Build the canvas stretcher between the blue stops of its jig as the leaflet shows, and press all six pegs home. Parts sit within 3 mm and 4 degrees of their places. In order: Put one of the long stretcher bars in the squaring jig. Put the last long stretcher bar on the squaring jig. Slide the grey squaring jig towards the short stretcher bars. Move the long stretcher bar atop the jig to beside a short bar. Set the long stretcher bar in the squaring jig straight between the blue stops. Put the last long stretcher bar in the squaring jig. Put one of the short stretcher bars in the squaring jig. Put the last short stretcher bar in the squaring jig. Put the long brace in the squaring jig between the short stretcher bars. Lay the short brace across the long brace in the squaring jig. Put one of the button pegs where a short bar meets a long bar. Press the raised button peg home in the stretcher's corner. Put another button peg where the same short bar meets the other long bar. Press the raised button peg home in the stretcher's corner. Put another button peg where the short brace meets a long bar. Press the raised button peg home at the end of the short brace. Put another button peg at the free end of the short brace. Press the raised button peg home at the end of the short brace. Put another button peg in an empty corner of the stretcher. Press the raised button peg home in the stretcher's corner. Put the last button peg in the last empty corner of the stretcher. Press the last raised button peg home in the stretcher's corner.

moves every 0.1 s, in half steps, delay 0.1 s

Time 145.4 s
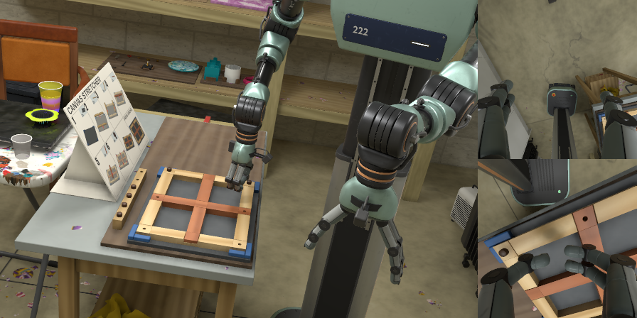C527 R523703605500600500459499409019t500481630i512517631m488517631e542599669 L564638443500600500409500541126t500575645i512426647m488426647e609590508

hold
hold
R478498499500502500500
R451498498500504500500
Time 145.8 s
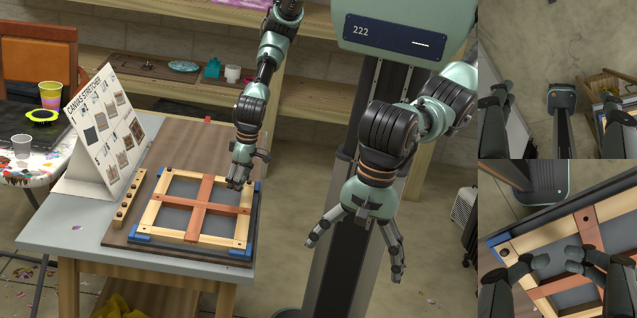C527 R523703606500600499458499409019t500481630i512517631m488517631e540599669 L565638444500600500409500541126t500575645i512426647m488426647e609590509

R418498497500504500500
R397498498500506500500
R381498499500508500500
R380498500500508500500
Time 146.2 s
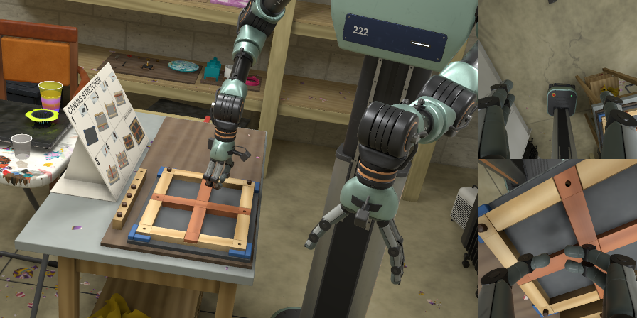C527 R502703605500600500454500411019t500481630i512517631m488517631e518595666 L564638444500600500409500541126t500575645i512426647m488426647e609590509

R382498501500508500500
R383498498500508500500 L506498501
R382498496501508502500
R382498496499508503500
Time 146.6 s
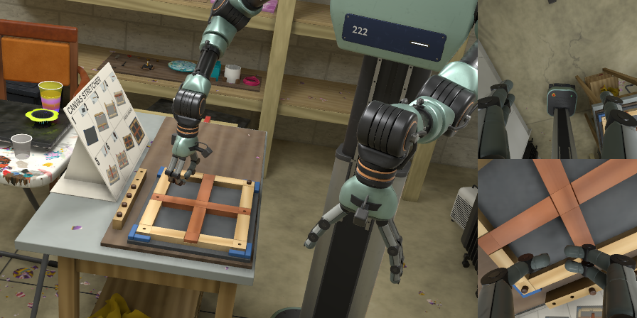C527 R477703605500600500449500414019t500481630i512517631m488517631e502591658 L565638444500600500409500541126t500575645i512426647m488426647e610590509

R386498499498508501500
R387500500500508500500
R407506499501506502500
R433512499501504502500
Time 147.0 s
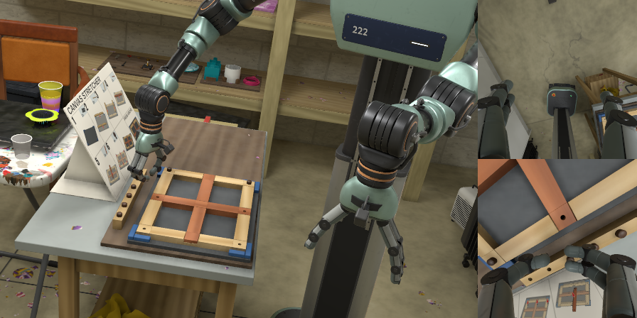C527 R454703604500600500445500417019t500481630i512517631m488517631e496594649 L564638444500600500409500541126t500575645i512426647m488426647e610590509

R468514501
R491512501
R504510502
R504506502
